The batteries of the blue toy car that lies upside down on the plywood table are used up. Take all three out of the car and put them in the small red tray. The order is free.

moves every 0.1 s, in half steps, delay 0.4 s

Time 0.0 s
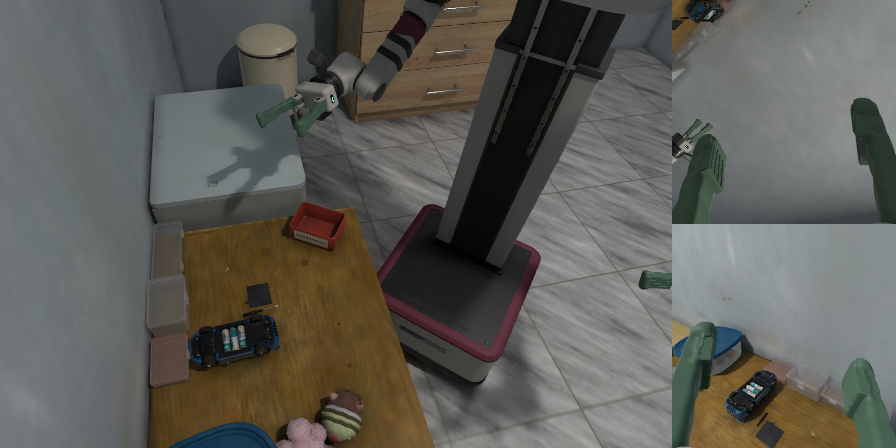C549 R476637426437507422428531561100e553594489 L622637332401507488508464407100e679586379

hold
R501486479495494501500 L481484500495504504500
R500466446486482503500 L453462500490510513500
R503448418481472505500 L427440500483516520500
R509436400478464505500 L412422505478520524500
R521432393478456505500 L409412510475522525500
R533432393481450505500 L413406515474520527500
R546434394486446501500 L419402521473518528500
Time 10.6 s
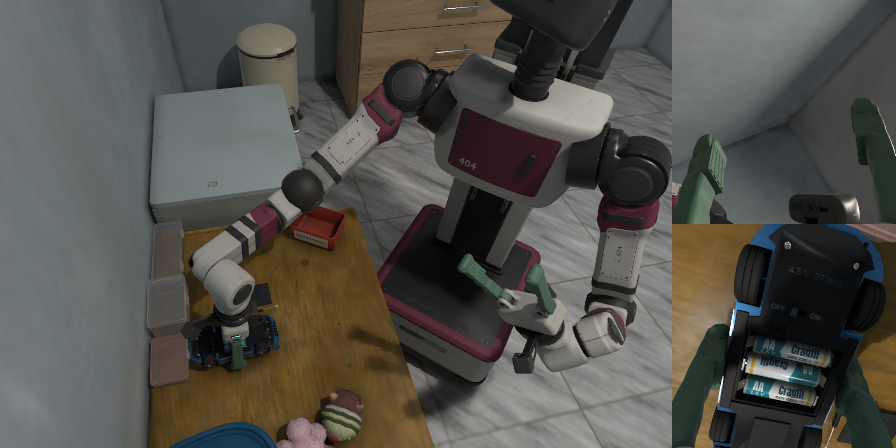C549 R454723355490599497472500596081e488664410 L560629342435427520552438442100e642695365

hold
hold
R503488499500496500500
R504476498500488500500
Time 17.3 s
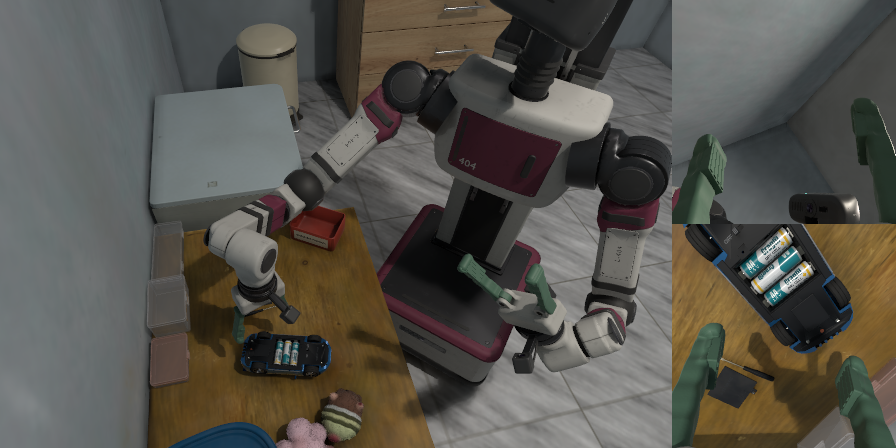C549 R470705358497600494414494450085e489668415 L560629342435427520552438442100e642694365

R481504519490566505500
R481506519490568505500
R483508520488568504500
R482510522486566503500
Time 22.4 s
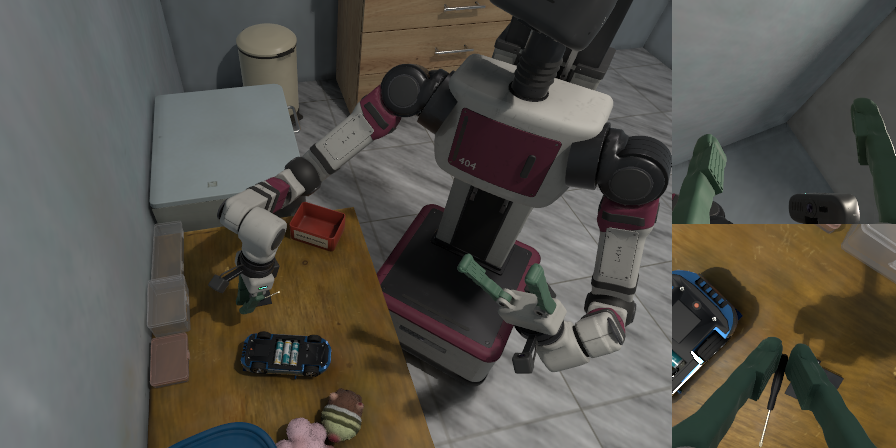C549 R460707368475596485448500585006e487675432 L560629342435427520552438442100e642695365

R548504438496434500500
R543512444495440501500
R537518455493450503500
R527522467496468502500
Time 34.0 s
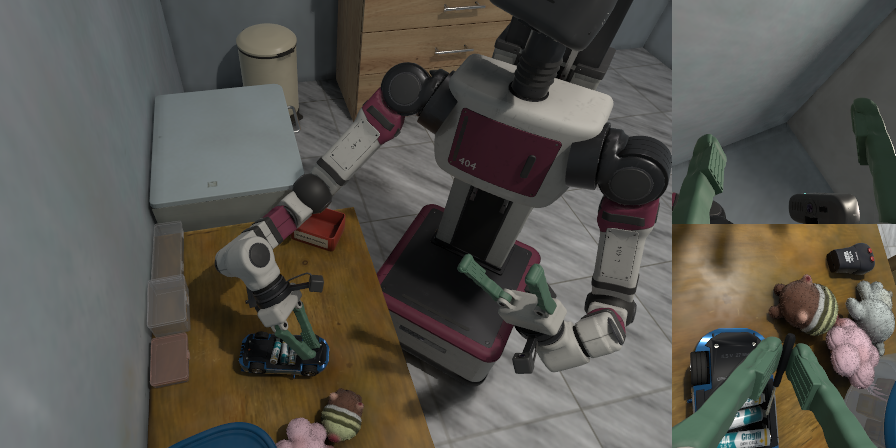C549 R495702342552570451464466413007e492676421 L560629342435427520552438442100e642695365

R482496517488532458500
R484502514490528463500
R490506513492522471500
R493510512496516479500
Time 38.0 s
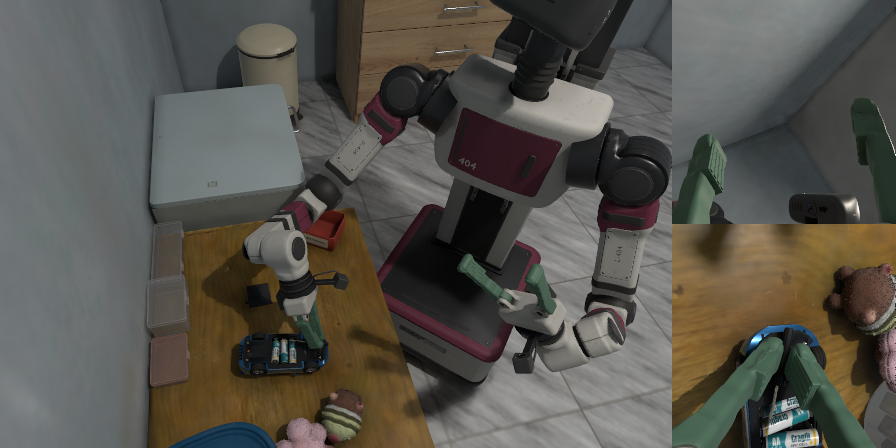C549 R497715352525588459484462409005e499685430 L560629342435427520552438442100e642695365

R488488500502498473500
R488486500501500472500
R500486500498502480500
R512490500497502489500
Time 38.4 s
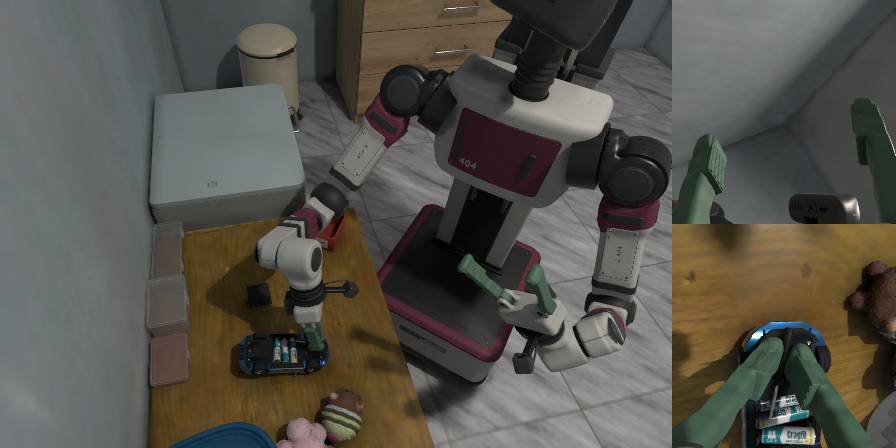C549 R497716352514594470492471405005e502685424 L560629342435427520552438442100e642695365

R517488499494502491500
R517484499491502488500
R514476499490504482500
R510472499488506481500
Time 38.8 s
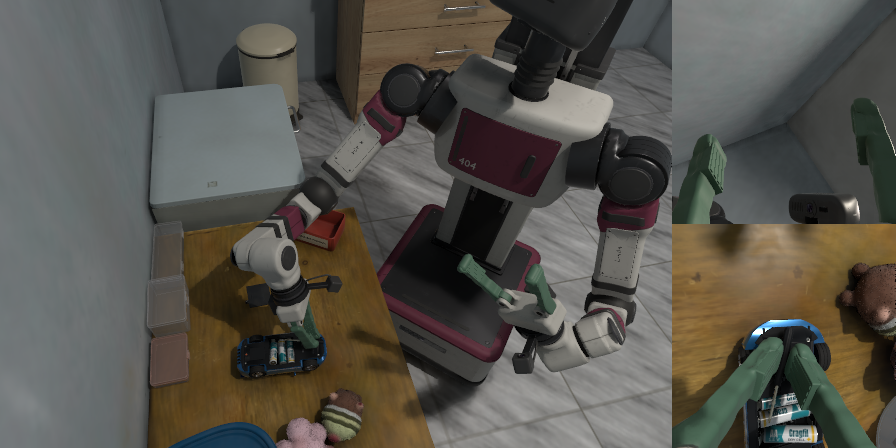C549 R496713353531590471487474404005e496680423 L560629342435427520552438442100e642695365

R505480499491504488500
hold
hold
hold
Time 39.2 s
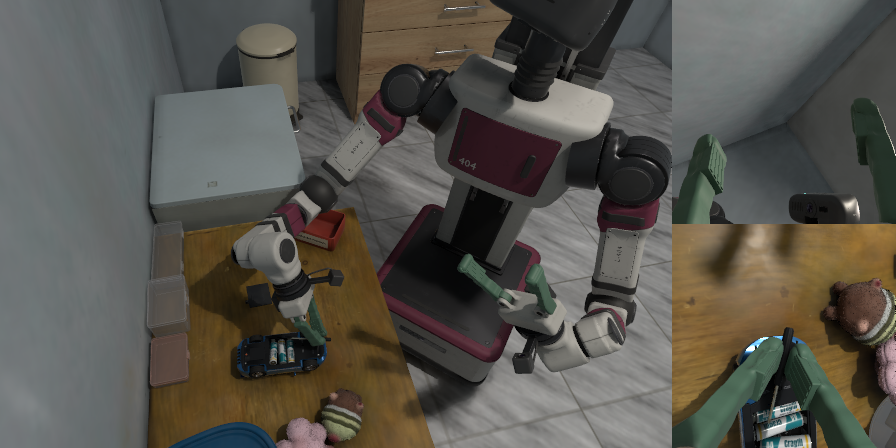C549 R499710352539585465483470406005e496681425 L560629342435427520552438442100e642695365

R494488494492512486500
R489474487483524471500
R484470481476532462500
R480472476475538457500
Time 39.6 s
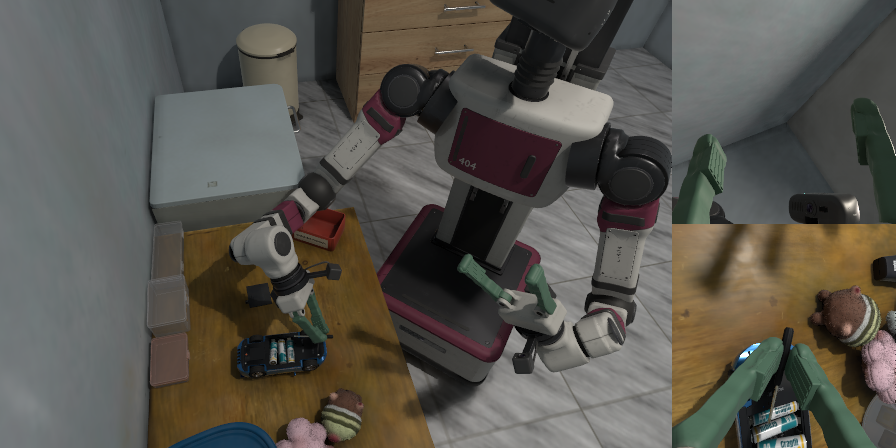C549 R500707352543582461479467408005e495681427 L560629342435427520552438442100e642695365

R476476474477542453500
R472480473481544451500
R469484474481546451500
R468488476483548452500
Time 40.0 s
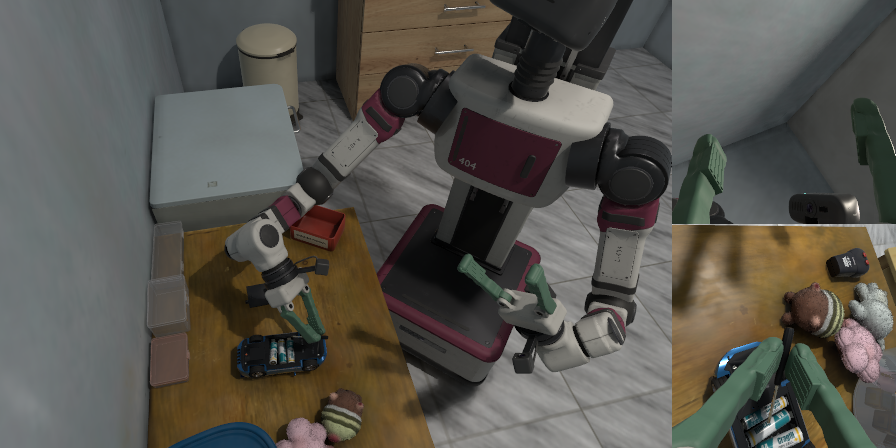C549 R497702349550565443455463419005e494681431 L560629342435427520552438442100e642695365

R467492477487548452500
R466496479490546452500
R468500483492544455500
R473504486493540461500
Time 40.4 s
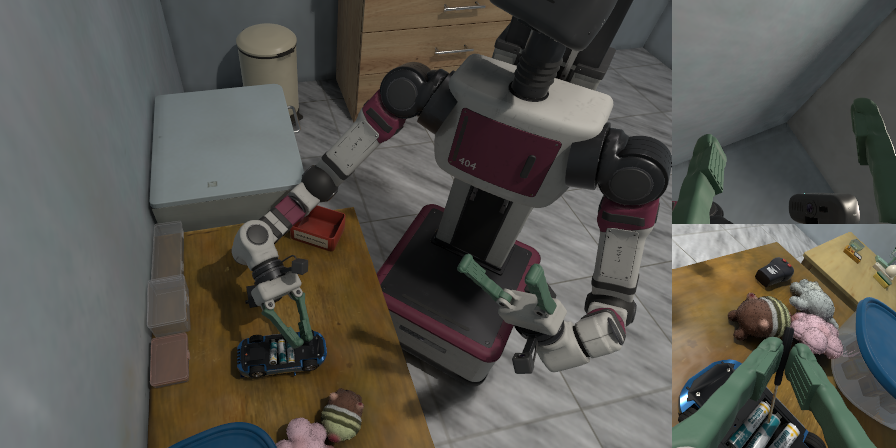C549 R490698343545537419420476444005e496685437 L560629342435427520552438442100e642695365

R478510489494532471500
R485512491496522479500
R491508495498512487500
hold
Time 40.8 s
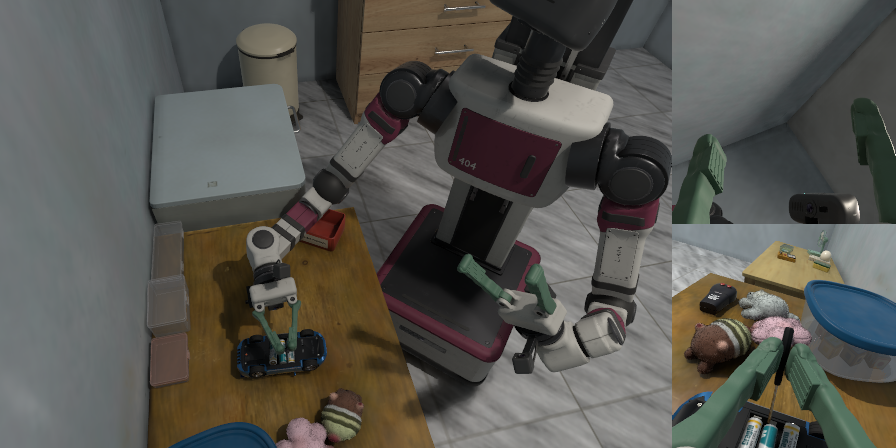C549 R483697339525519405403504475005e503690440 L560629342435427520552438442100e642695365

R500500500
hold
R502498501502498501500
R507492504509488505500
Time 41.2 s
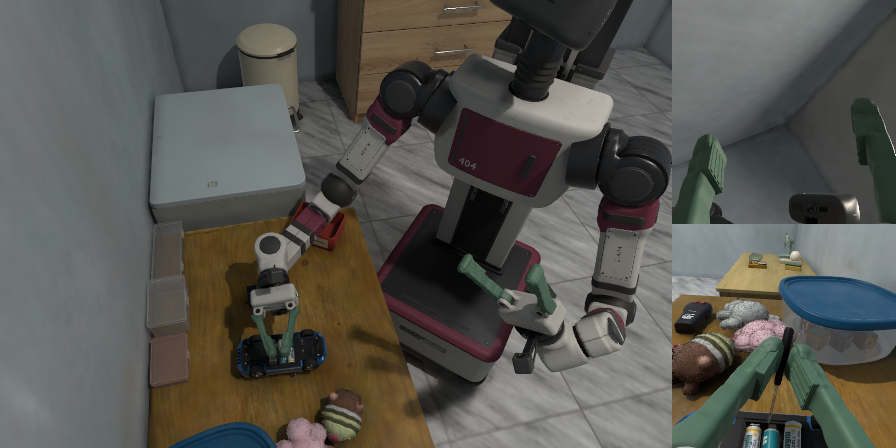C549 R480699338514514402402517488005e507692440 L560629342435427520552438442100e642695365

R512486512517476510500
R517490527529468513500
R518498539542464516500
R519508549550470519500
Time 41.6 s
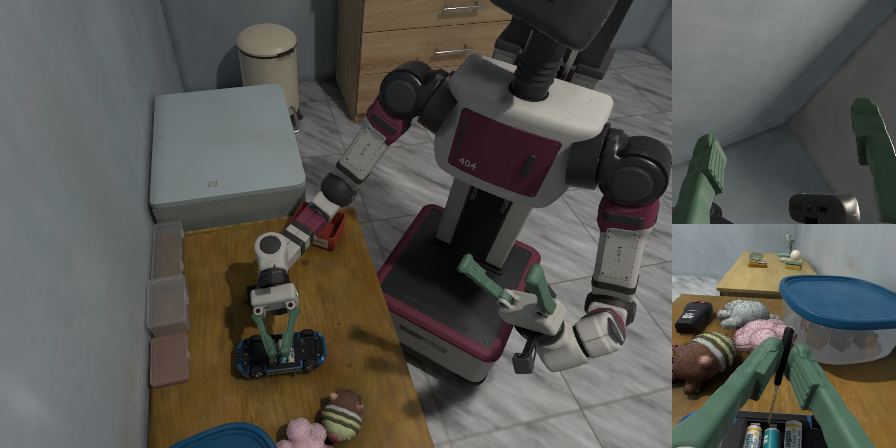C549 R481699338516515402402517487005e507692440 L560629342435427520552438442100e642695365

R516518554556478520500
R512528557559490522500
R508532559560498525500
R504540563557508526500
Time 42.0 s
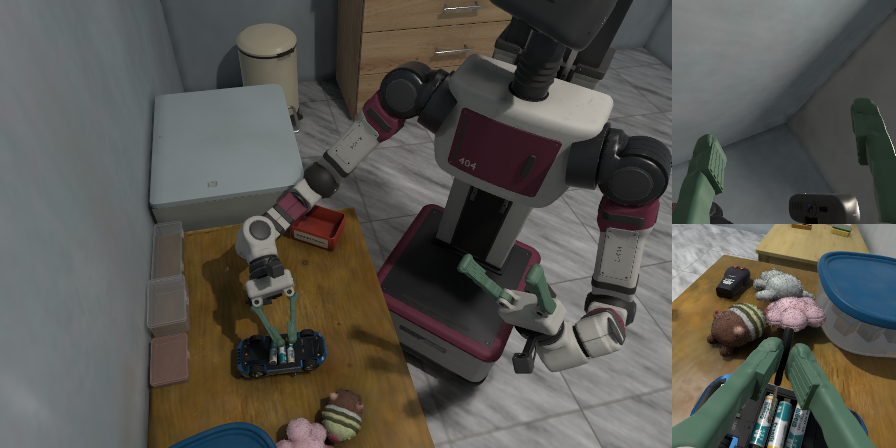C549 R484697344534540415406512468005e497686441 L560629342435427520552438442100e642695365

R497546566554516526500
R493554569549520528500
R493558566539522524500
R497556555524514515500
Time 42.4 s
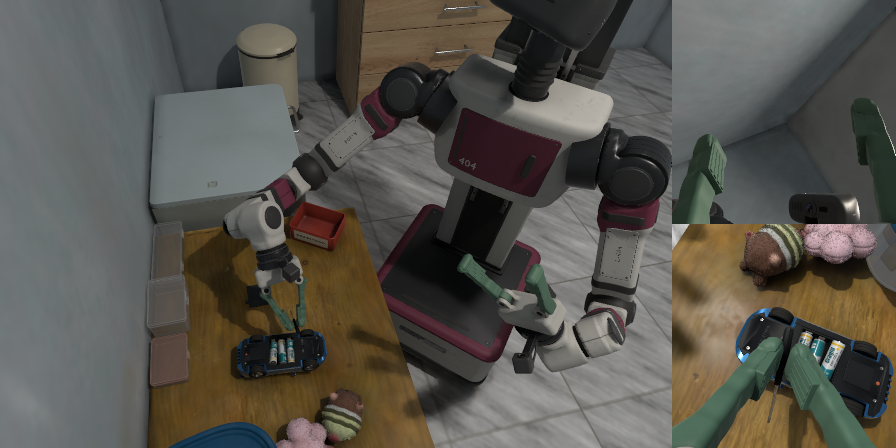C549 R487704357528577442406510469005e491681442 L560629342435427520552438442100e642695365

R500552542
R501544524
R500536512
R501524503
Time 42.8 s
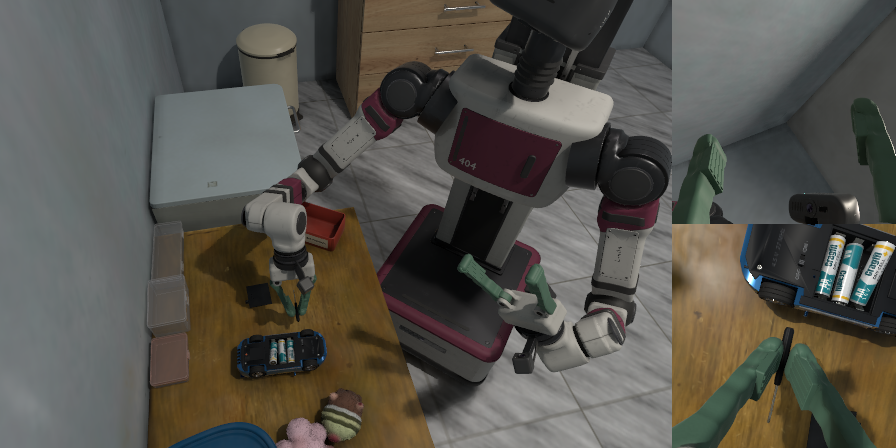C549 R486716371505594467401500485005e493683444 L560629342435427520552438442100e642695365

R502514501
R500508500
R500504500500500500507
hold
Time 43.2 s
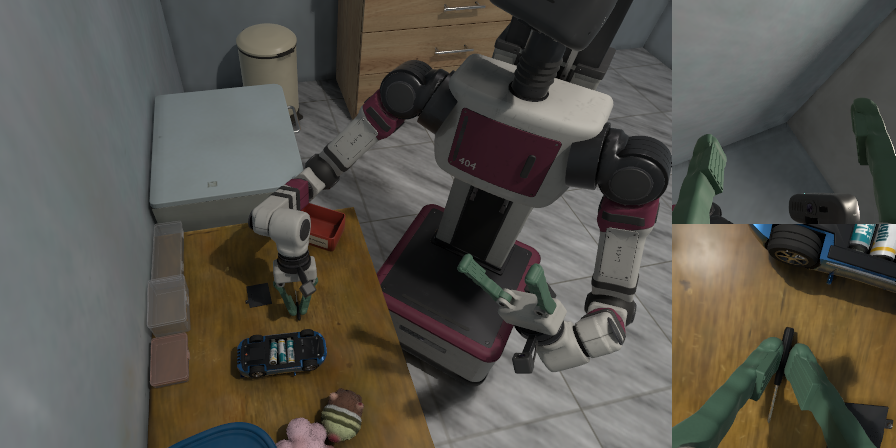C549 R486725376504595469401500486005e497687449 L560629342435427520552438442100e642695365

hold
hold
hold
hold
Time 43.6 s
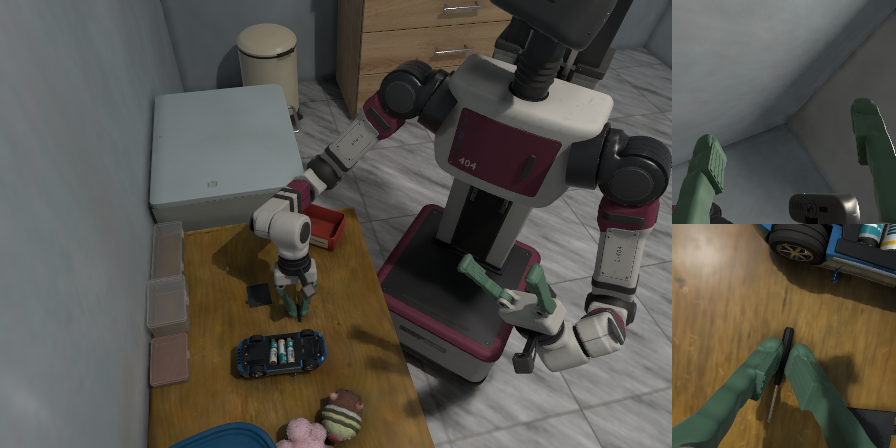C549 R486726376504595469401500486005e498687449 L560629342435427520552438442100e642695365

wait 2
R499470497
R497436489496500500500
R491422462481500500500
R483424431469498500507
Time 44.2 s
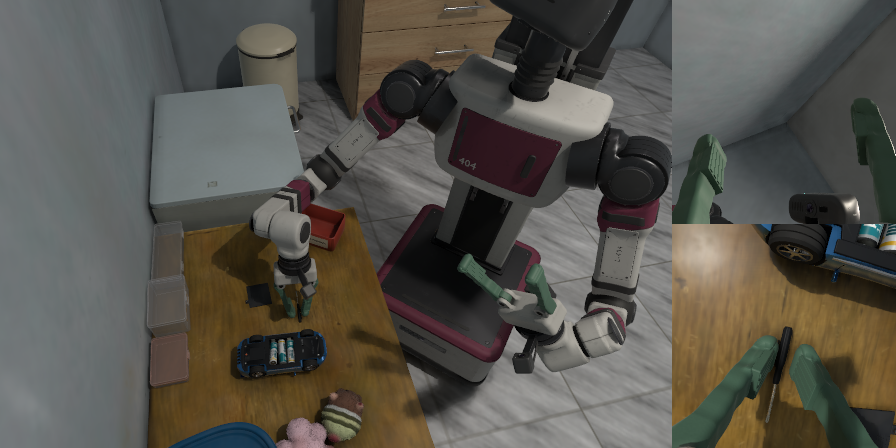C549 R486726376504595469401500485013e498687449 L560629342435427520552438442100e642695365

R479434412465498500500
R477448404462500500500
R478462407462502500500
R478472416466502502500
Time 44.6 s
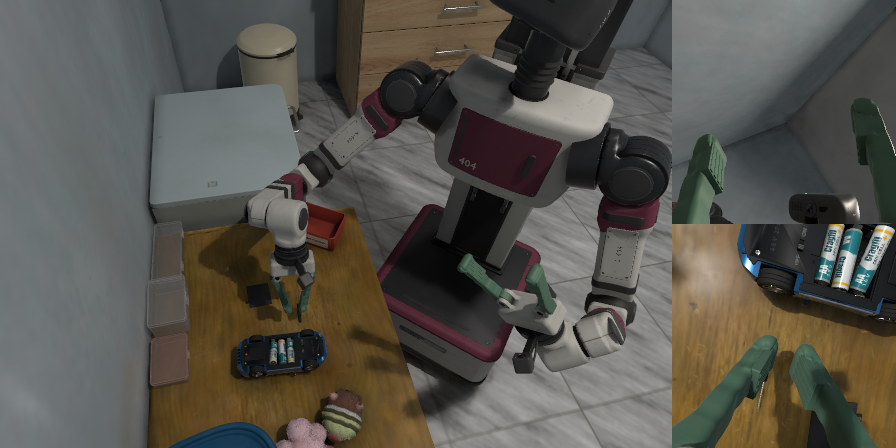C549 R485713370504592460401498485013e494684447 L560629342435427520552438442100e642695365

R484486434473502502500
R488496451480502502500
R493502473
R498502492
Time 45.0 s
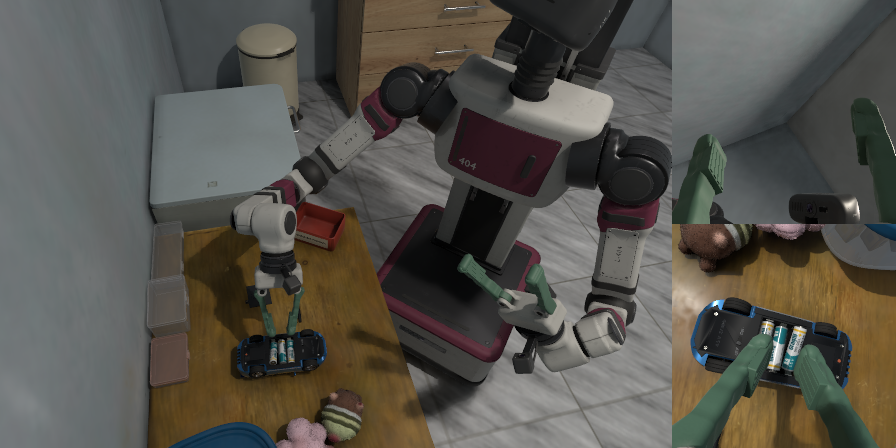C549 R479702350504578438401494486020e491681439 L560629342435427520552438442100e642695365

hold
hold
R498524499
R498546499
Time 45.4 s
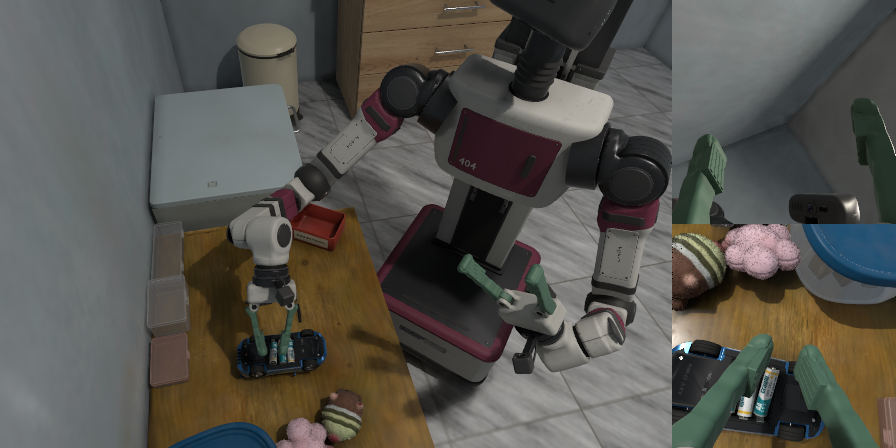C549 R477701341503571429401492488020e492681434 L560629342435427520552438442100e642695365

R497546501
R497536501
R500528500
R500520500
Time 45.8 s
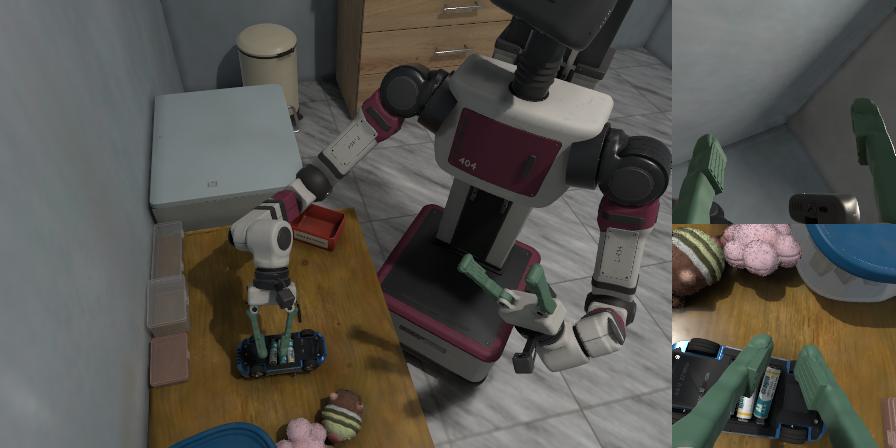C549 R477705341503571429401492488020e493682434 L560629342435427520552438442100e642695365

R500512500
R500508500
hold
hold
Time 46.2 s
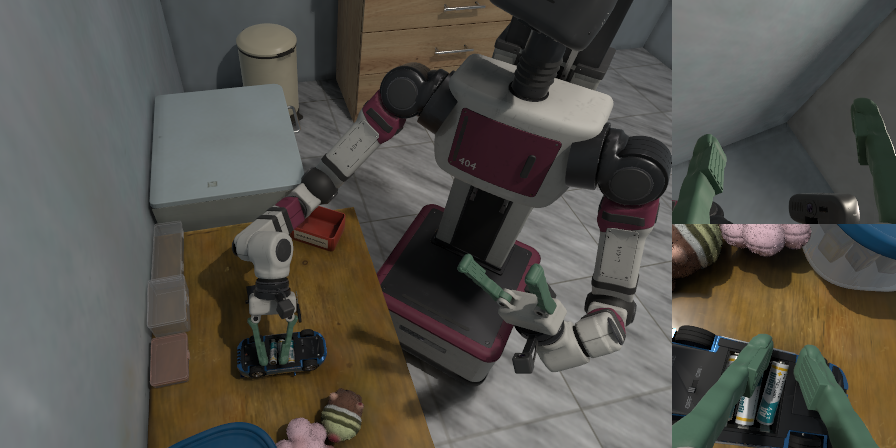C549 R477712341503571429401492488020e496684435 L560629342435427520552438442100e642695365

R500502500500500500491
hold
hold
hold
hold
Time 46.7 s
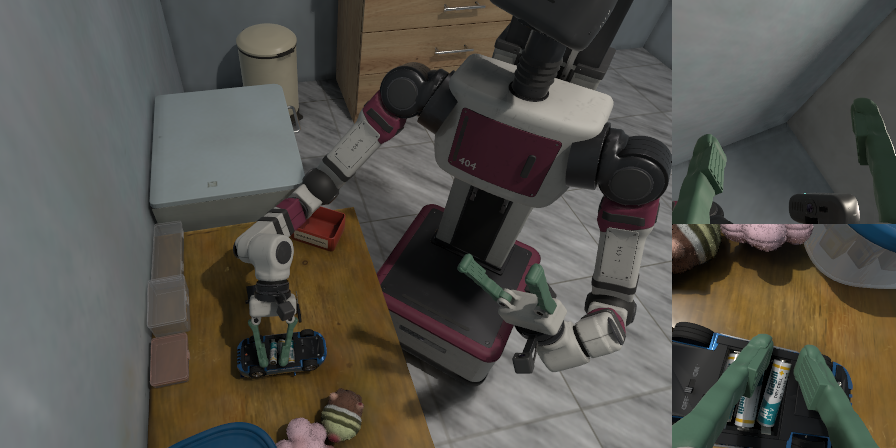C549 R477714341502571429401491488020e497685435 L560629342435427520552438442100e642695365

hold
R500500500
R500496500
R500490500
R500482500
R500478500
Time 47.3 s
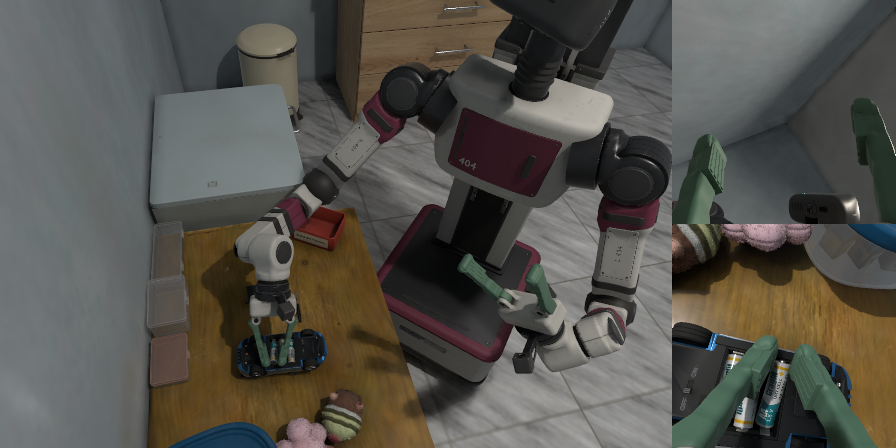C549 R477714341502570429401491488013e497685435 L560629342435427520552438442100e642695365

R500472500
R500470500
R500480500
hold
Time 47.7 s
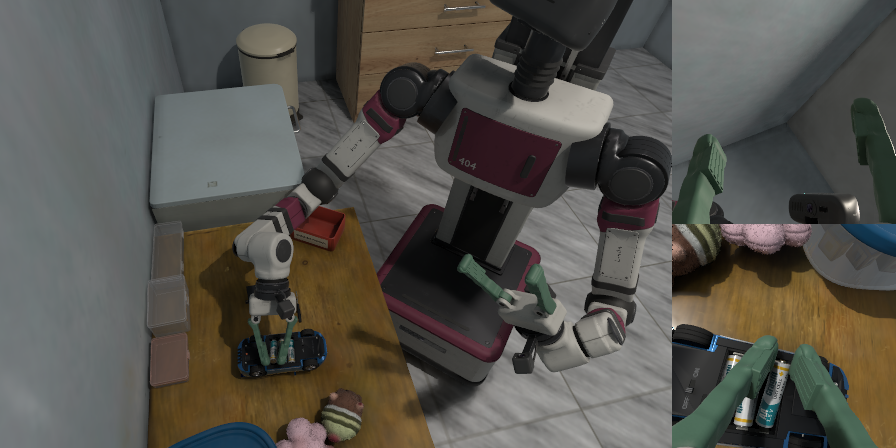C549 R477712341502571429401491488013e496684435 L560629342435427520552438442100e642695365

hold
hold
R507484523501492505500
R512470549505484510500
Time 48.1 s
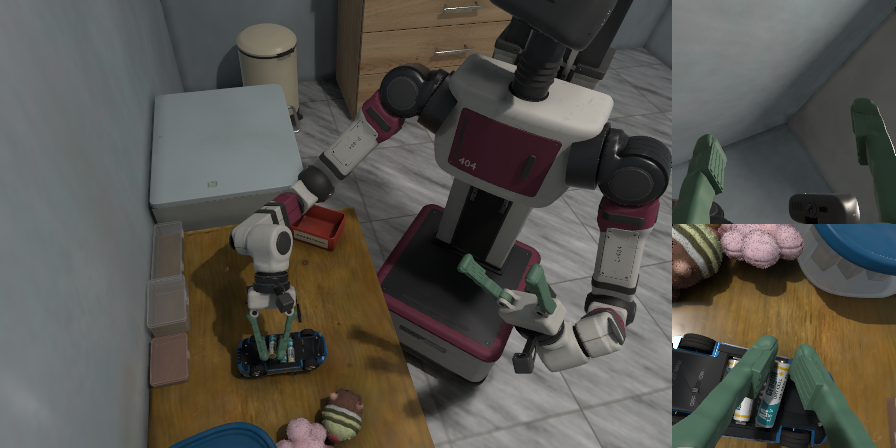C549 R477706341502571429401491488013e494683435 L560629342435427520552438442100e642695365

R517472576509478515500
R522482593510472518500
R524490602511468516500
R526494603512466515500
